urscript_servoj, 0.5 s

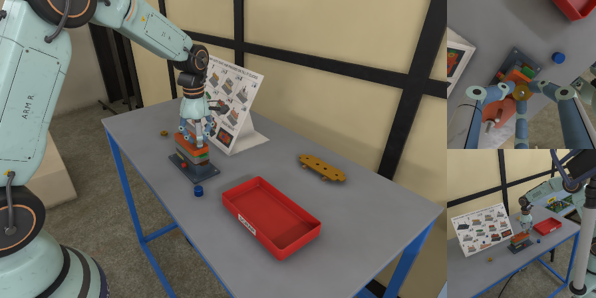R joints -26 23 99 -3 54 -167, 445 217 126, 0 0 -100, -97 -24 0, 23, tips 0 -19 146, 17 10 146, -17 10 146. Torso joints 307. Base. Camera 185 -496 568, 37 76 -53, 89 -46 -4
servoj([-0.4527, 0.3937, 1.7267, -0.0478, 0.9350, -2.9079])
rq_move(213)
set_thumb([0.000, -0.019, 0.146])
set_index([0.017, 0.010, 0.146])
set_middle([-0.017, 0.010, 0.146])
set_torso([0.307])
set_base([0.000, 0.000, 0.0000])

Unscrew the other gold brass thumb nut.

servoj([-0.4527, 0.3933, 1.7257, -0.0479, 0.9362, -2.9200])
rq_move(186)
set_thumb([0.000, -0.027, 0.146])
set_index([0.023, 0.014, 0.146])
set_middle([-0.023, 0.014, 0.146])
set_base([0.000, 0.000, -0.0001])
